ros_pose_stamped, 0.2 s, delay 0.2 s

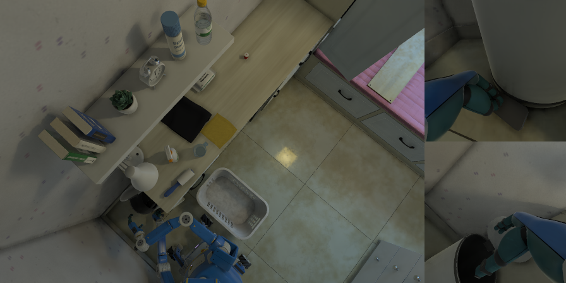R 647 111 508, 29 -19 -94, 96 6 28, 90, tips 15 -6 125, 21 99 126, 4 99 125. L 603 61 28, 15 -47 -87, -72 -66 24, 0, tips 15 -46 122, 21 -50 124, 5 -42 121. Base. Camera 482 -496 2279, 11 -11 -99, -69 -72 0
right_pose: {position: {x: 0.6469, y: 0.1111, z: 0.5085}, orientation: {x: 0.685, y: 0.707, z: 0.034, w: 0.172}}
right_gripper: {position: 0.0902}
right_thumb: {thumb_x: 0.0152, thumb_y: -0.0059, thumb_z: 0.1248}
right_index: {index_x: 0.0213, index_y: 0.0993, index_z: 0.1258}
right_middle: {middle_x: 0.0040, middle_y: 0.0994, middle_z: 0.1253}
left_pose: {position: {x: 0.6033, y: 0.0614, z: 0.0276}, orientation: {x: 0.895, y: -0.364, z: 0.163, w: 0.198}}
left_gripper: {position: 0.0000}
left_thumb: {thumb_x: 0.0148, thumb_y: -0.0461, thumb_z: 0.1216}
left_index: {index_x: 0.0213, index_y: -0.0495, index_z: 0.1239}
left_middle: {middle_x: 0.0050, middle_y: -0.0425, middle_z: 0.1210}
base: {forward: 0.0000, left: 0.0000, turn_left: 0.000}

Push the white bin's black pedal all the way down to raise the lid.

right_pose: {position: {x: 0.6198, y: 0.1465, z: 0.5224}, orientation: {x: 0.683, y: 0.710, z: 0.039, w: 0.163}}
right_gripper: {position: 0.0909}
right_thumb: {thumb_x: 0.0155, thumb_y: -0.0067, thumb_z: 0.1244}
right_index: {index_x: 0.0212, index_y: 0.1000, index_z: 0.1256}
right_middle: {middle_x: 0.0041, middle_y: 0.0997, middle_z: 0.1253}
left_pose: {position: {x: 0.5977, y: 0.0611, z: 0.0465}, orientation: {x: 0.898, y: -0.362, z: 0.153, w: 0.199}}
left_thumb: {thumb_x: 0.0202, thumb_y: -0.0748, thumb_z: 0.1049}
left_index: {index_x: 0.0192, index_y: -0.0285, index_z: 0.1122}
left_middle: {middle_x: 0.0046, middle_y: -0.0387, middle_z: 0.1181}
base: {forward: -0.0001, left: 0.0001, turn_left: 0.000}
